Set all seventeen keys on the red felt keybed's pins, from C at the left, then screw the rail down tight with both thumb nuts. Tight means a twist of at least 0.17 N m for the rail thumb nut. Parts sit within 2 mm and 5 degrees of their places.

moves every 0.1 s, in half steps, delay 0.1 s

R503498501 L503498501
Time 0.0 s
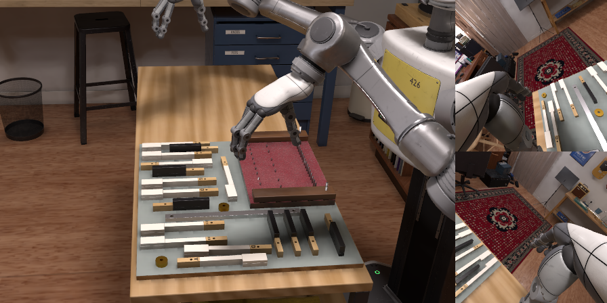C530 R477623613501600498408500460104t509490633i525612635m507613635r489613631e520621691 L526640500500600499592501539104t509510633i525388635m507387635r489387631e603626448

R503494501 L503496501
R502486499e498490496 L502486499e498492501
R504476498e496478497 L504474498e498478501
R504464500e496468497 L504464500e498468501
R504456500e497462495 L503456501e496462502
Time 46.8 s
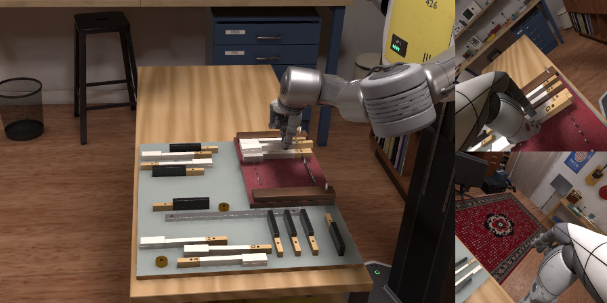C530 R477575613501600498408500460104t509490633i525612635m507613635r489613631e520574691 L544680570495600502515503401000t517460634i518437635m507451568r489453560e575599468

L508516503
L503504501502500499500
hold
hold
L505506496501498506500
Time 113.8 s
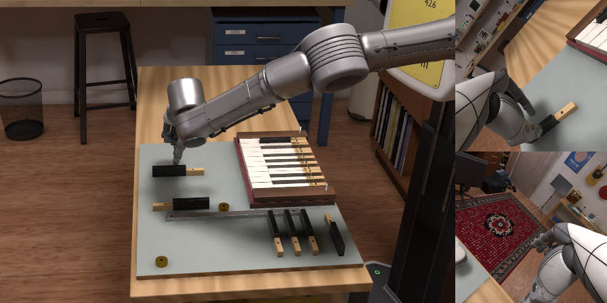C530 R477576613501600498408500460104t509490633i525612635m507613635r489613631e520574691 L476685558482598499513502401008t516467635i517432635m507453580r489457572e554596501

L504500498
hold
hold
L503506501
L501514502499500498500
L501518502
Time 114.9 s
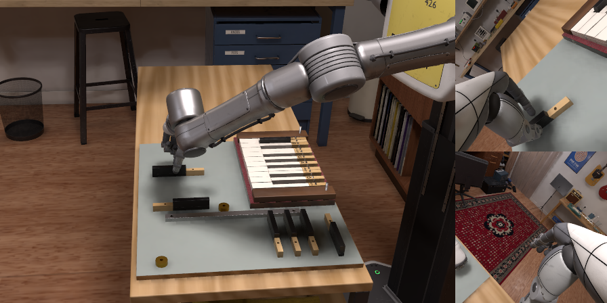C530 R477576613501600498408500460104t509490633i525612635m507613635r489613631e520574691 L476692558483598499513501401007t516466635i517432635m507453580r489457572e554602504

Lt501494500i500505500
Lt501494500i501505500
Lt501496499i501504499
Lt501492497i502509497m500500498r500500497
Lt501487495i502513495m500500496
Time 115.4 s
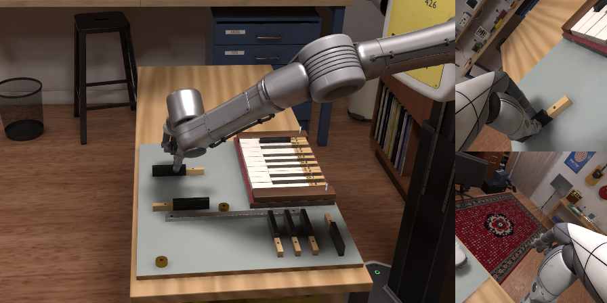C530 R477576613501600498408500460104t509490633i525612635m507613635r489613631e520574691 L476692558482598499513501401000t517461635i517437636m507453580r489457572e554602504

Lt501487495r500500497
L504492498t502485495i502513495m500500497r500500497
L504480498t502486495m500500497r500500497
L504460498t502486496m500500497r500500497
L510442502t501486496m500500497r500499497
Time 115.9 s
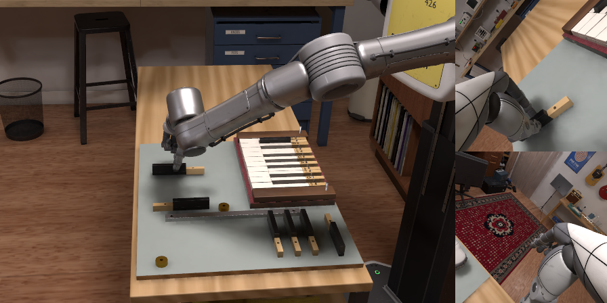C530 R477576613501600498408500460104t509490633i525612635m507613635r489613631e520574691 L476690558482598499513501401000t517460634i518438635m507453575r489457567e554600503

L536436512t501486496m500500497r500499497
L567442522501500502500t501486495m500500497r500499497
L594464531
L611484539501500502500t502486495m500499497r500499498
L617496543503500501500
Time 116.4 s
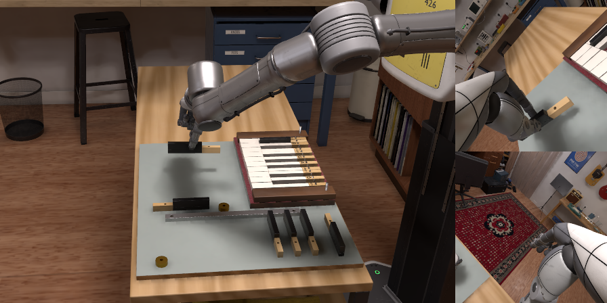C530 R477576613501600498408500460104t509490633i525612635m507613635r489613631e520574691 L488677563481598498513501401000t517460635i518438635m507453570r489455562e557583495

L619498542503500501500
L619500542503500501500t502486496m500499499r500499499
L618500544503502501500
L615500544503502501500
L612500541
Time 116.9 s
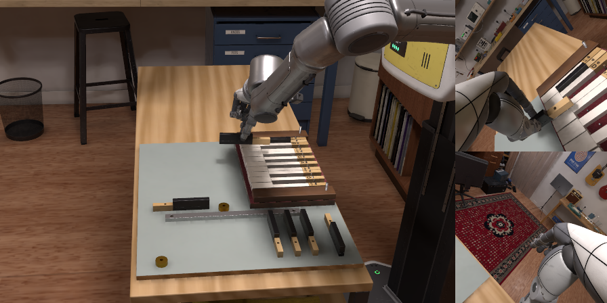C530 R477576613501600498408500460104t509490633i525612635m507613635r489613631e520574691 L519676575478598500514503401000t517460635i518438635m507451568r489454560e560572491

L601502537501500502500
L585506531
L556514520502502499500
L528518509
L512514501
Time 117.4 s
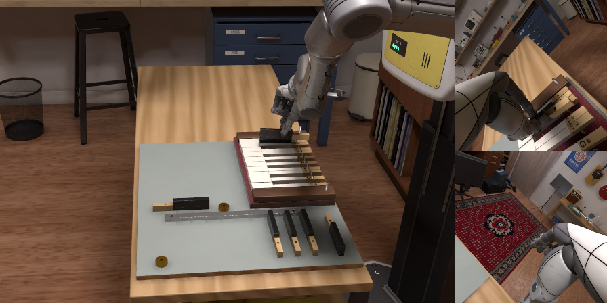C530 R477575614501600498408500460104t509490633i525612635m507613635r489613631e520574691 L543678584477597501513504401000t517460635i518438635m507451568r489454560e558570497

hold
hold
hold
L502504499503494501500
L501508497504490505500
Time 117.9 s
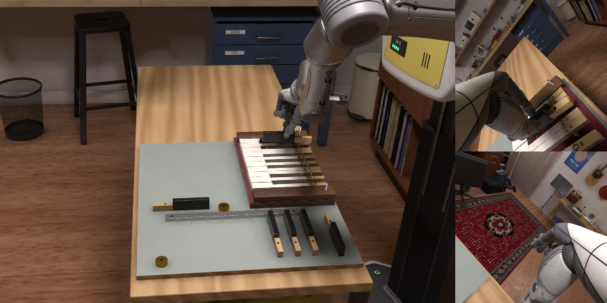C530 R477576613501600498408500460104t509490633i525612635m507613635r489613631e520574691 L544680584477597502513505401000t517460635i518438635m507451568r489454560e558572497

L503510496503492505500
L504510498
L504510500501500502500
L504510500
L502510499
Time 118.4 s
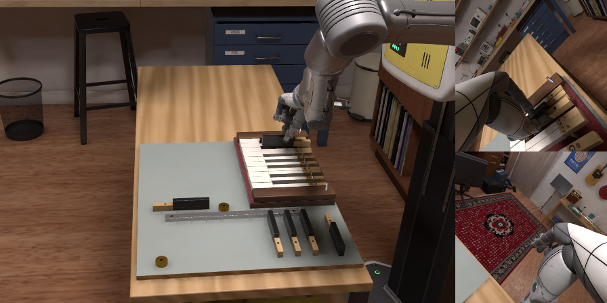C530 R477576613501600498408500460104t509490633i525612635m507613635r489613631e520574691 L544683584475597502518507402000t517460635i518438635m507451568r489454560e557577496

L502512499499500498500e497510504
L501512497499500494500e499512498
L499510498503500492500e501514493
L500508500503500492500e501514493
hold
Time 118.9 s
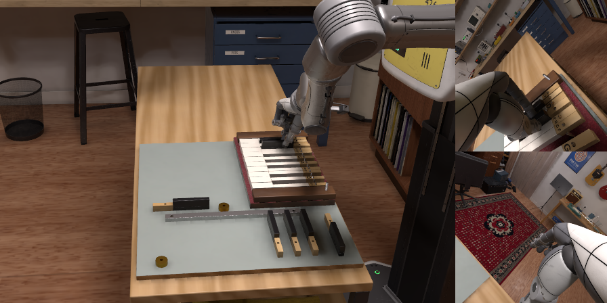C530 R477576613501600498408500460104t509490633i525612635m507613635r489613631e520574691 L544687584478598503518507402000t517460635i518438635m507451568r489454560e557580495

L502500499499500498500
Lt503485495i501512496
hold
hold
L502500499t503489496i502509497
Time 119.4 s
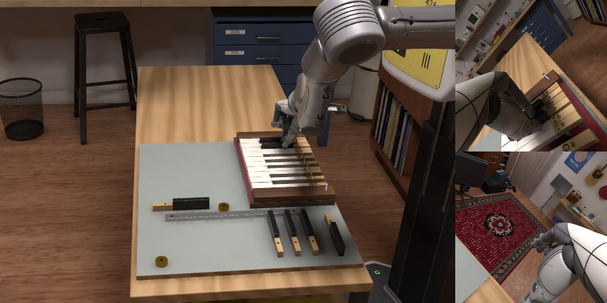C530 R477576613501600498408500460104t509490633i525612635m507613635r489613631e520574691 L544687584481598503518506402000t517460635i517438635m507451568r489454560e557580496

Lt501496499i501503499
Lt500501500i500500499
Li499500500
Lt500501500i499500500
Lt500502500i500499500
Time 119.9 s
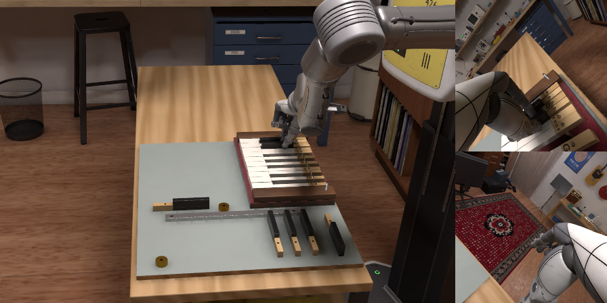C530 R477576613501600498408500460104t509490633i525612635m507613635r489613631e520574691 L544687584481598503518506402001t517461635i517436635m507451568r489454560e557580496

Lt499504500i500498499
Lt499506500i500496499
Lt499506500
Lt499505500
Lt499506500i499497501m500500502r500501503
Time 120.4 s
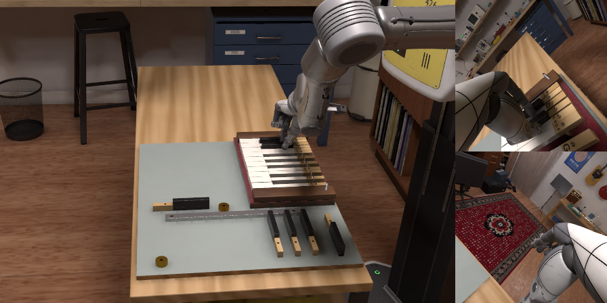C530 R477576613501600498408500460104t509490633i525612635m507613635r489613631e520574691 L544687584481598503518506402006t516465634i517433634m507451568r489454560e557580496

L503494501i499496501m500502507r500501506
L504486498m500501505r500501506
L505474487500508500500t500499500i499496501m500501507r500501506
L506466471500518500500t500497500i499498501m500500506r500501505
L508472441500534500500i500502500m500500506r500501504
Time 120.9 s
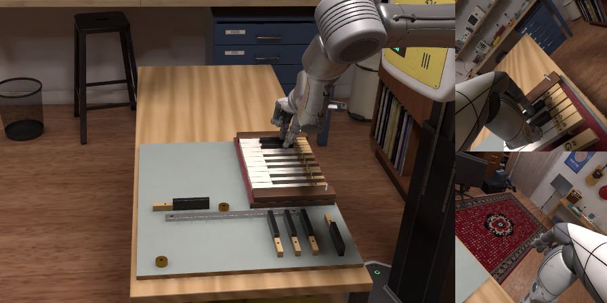C530 R477576614501600498408500460104t509490633i525612635m507613635r489613631e520574691 L544685583481598503516506401013t515470634i516429635m507453574r489455567e558578494

L510484412498550501500i500504500m500500502
L513494390497558499500t500499500m500500502
L514498388497560499500
L514500392497560499500
L515500394497562499500
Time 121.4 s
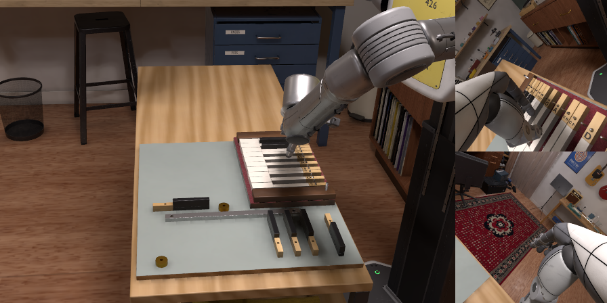C530 R477575613501600498408500460104t509490633i525612635m507613635r489613631e520574691 L545680560482598510472505404008t516467634i516432636m507453580r489456571e572580472

L514500392496562500500
L513500390496560500500
L511502391496560500500
L511502391496562500500
L512502393496562500500
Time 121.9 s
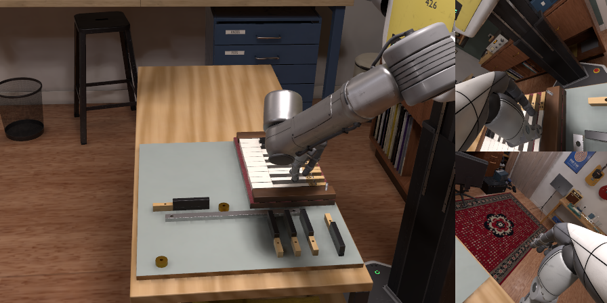C530 R477576613501600498408500460104t509490633i525612635m507613635r489613631e520574692 L548681532489598517424502435008t516467634i516432636m507453580r489456571e581582462

L510504398496560500500
L510508407496554500500
L508514421497546499500
L508522450497528499500
L505526478498512501500e485508511
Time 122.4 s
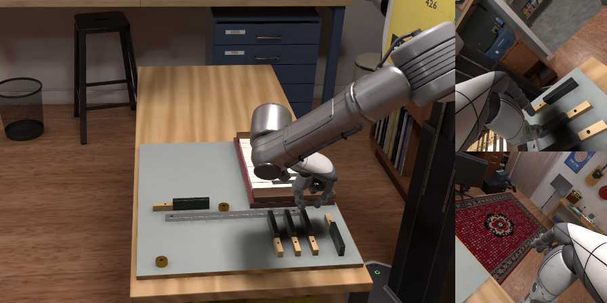C530 R477576613501600498408500460104t509490633i525612635m507613635r489613631e520574691 L550682507497598520402501481008t516467634i516432636m507453580r489456571e583581460

L503516492498506501500e487504510
L502504499e492508506
L503500501498500501500
hold
hold
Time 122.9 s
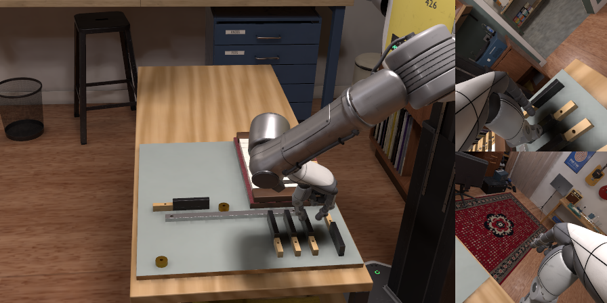C530 R477576613501600498408500460104t509490633i525612635m507613635r489613631e520574692 L550686504498598519401500487008t516467634i516432636m507453580r489456571e582582461

L503508501497500499500
L503516501
L500520500
L500520500
L502516499
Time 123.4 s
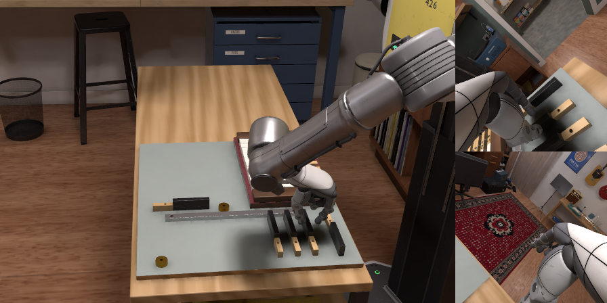C530 R477576613501600498408500460104t509490633i525612635m507613635r489613631e520574692 L550689504498598518401501487008t516467634i516432636m507453580r489456571e581584462

L504508498t500499500i500504500
L504502498t501496500i501507500
L503500501i501507500
Lt501495500i501507499
Lt501496500i501507499
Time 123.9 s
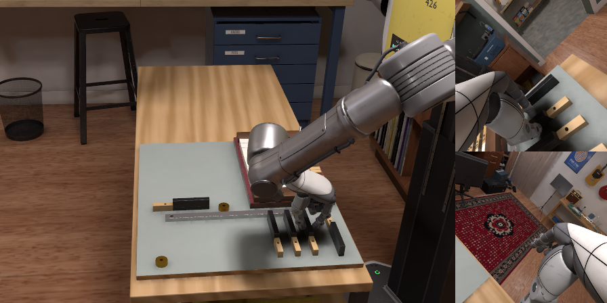C530 R477575613501600498408500460104t509490633i525612635m507613635r489613631e520574692 L550692504498598518401501487002t516464634i517438636m507453580r489456571e580586462

Lt500497499i501505498
Lt501492497i502509496m500500497r500500498
Lt501487495i502513494r500500497
L502498499t501486496i502512496m500500496r500500497
L502492499t501487496m500500497r500500497
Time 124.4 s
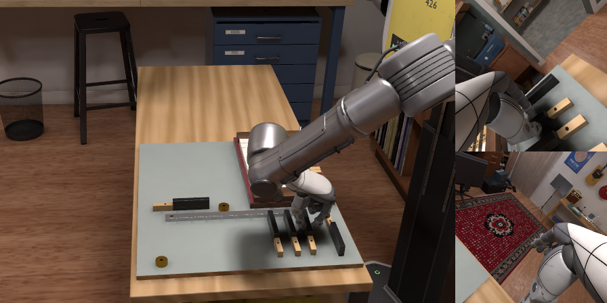C530 R477576613501600498408500460104t509490633i525612635m507613635r489613631e520574692 L550692504498598518401501487000t516463634i518440635m507453578r489456569e580586463

L504482498t501488496m500500497r500500497
L504460500t501488496i502513495m500500497r500500497
L503442505500496500500t501488496m500500497r500499497
L500438529500480500500t501488496m500500497r500499497
L498444558502464499500
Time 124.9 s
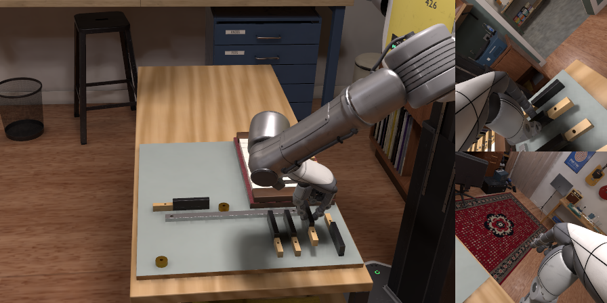C530 R477576613501600498408500460104t509490633i525612635m507613635r489613631e520574692 L550684505498598517401500485000t516462634i518440636m507453573r489456565e582581461

L498464580502450499500t501488496m500500497r500499497e501488502
L496486595502440499500e494504505
L495498599504436498500e495512503
L495500597504436500500t501488496m500499498r500499499
L495500597505436502500
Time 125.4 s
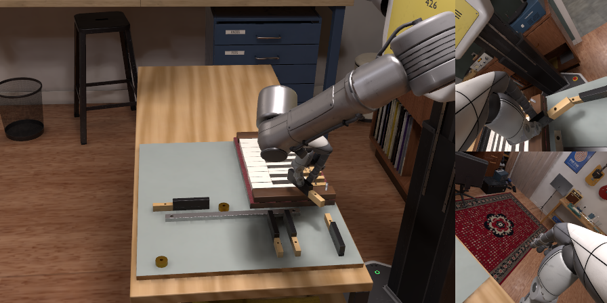C530 R477576613501600498408500460104t509490633i525612635m507613635r489613631e520574691 L548676526491599515418501442000t516463634i518440635m507453570r489454561e583577462

L495500599505434502500
L496500601505434502500
L494500602506436504500
L494500602506436504500
L496500601504438505500
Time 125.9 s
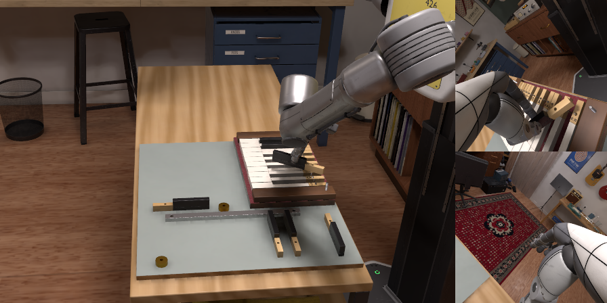C530 R477575613501600498408500460104t509490633i525612635m507613635r489613631e520574691 L547677552483598508466502406000t516463634i518440635m507452568r489453560e577577467

L497502592503444507500
L498504576503452507500
L500512547503468505500
L503518521502484504500
L505514506
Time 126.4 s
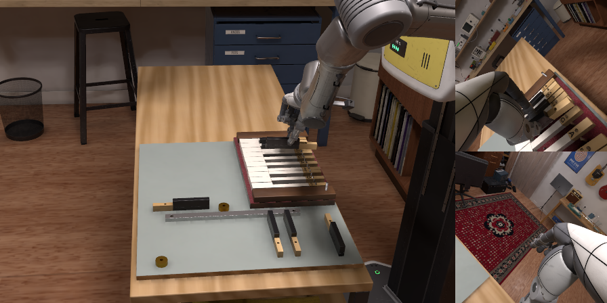C530 R477576614501600498408500460104t509490633i525612635m507613635r489613631e520574691 L545678573478597501512504401000t516463634i518440635m507452568r489453560e563569488

L503504501
hold
L503498501
hold
hold
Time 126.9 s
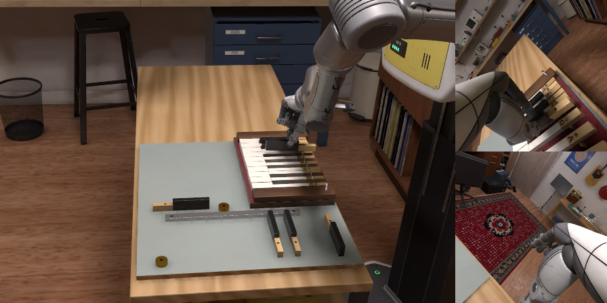C530 R477576613501600498408500460104t509490633i525612635m507613635r489613631e520574691 L546680574477597501514504401000t516463634i518440635m507452568r489453560e562570489

L502504499501496502500
L500510500502492504500
L500512500
L500510500502498504500
L503508501500500504500
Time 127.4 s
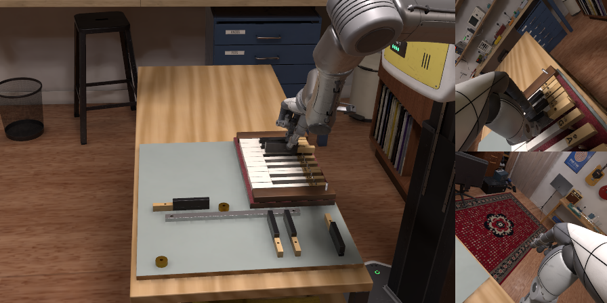C530 R477576613501600498408500460104t509490633i525612635m507613635r489613631e520574691 L545682575476597501518505402000t516463634i518440635m507452568r489453560e561573489

L504510500
L504512500500500500500
L502512499501500497500
L501510497501500493500
L499510498500500491500t502487496i501511496
